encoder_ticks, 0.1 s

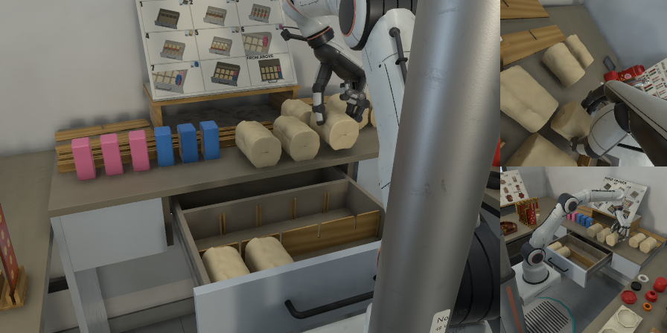R joints 11 36 62 -62 108 40, 654 -209 212, -26 20 -94, 0 -98 -20, 57, tips 21 24 177, 33 102 178, 9 103 178, -14 58 89, -30 56 81. Torso joints 390. Base. Camera -231 335 583, 85 -30 -44, -34 -94 -1
2179,2462,2759,1339,3279,2501,57,21,24,177,33,102,178,9,103,178,-14,58,89,-30,56,81,390,0,0,2048

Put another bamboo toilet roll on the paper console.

2178,2467,2762,1348,3263,2515,43,21,29,176,33,100,178,9,101,178,-14,58,91,-29,56,83,390,0,0,2048
